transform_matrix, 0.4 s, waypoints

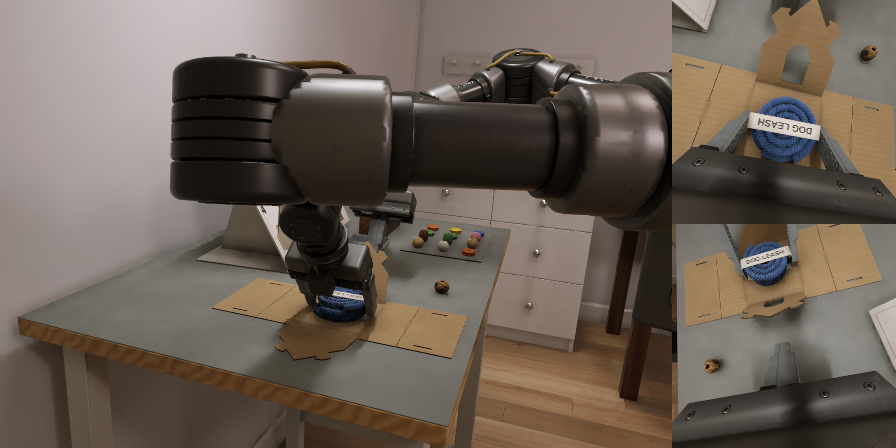R 554 -55 49, -11 53 -84, 98 20 0, 0. L 517 107 22, 12 -57 -82, -98 -20 0, 87. Camera 112 774 346, 51 -82 -25, -84 -54 4
right matrix: -0.173 0.979 -0.108 0.554 0.822 0.204 0.531 -0.055 0.542 0.003 -0.840 0.049; gripper: 0.000
left matrix: 0.167 -0.979 0.118 0.517 -0.799 -0.204 -0.565 0.107 0.577 0.000 -0.816 0.022; gripper: 0.087

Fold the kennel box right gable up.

right matrix: -0.173 0.979 -0.108 0.554 0.824 0.204 0.529 -0.052 0.540 0.002 -0.842 0.051
left matrix: 0.168 -0.979 0.117 0.523 -0.804 -0.205 -0.558 0.109 0.570 -0.001 -0.822 0.027; gripper: 0.082
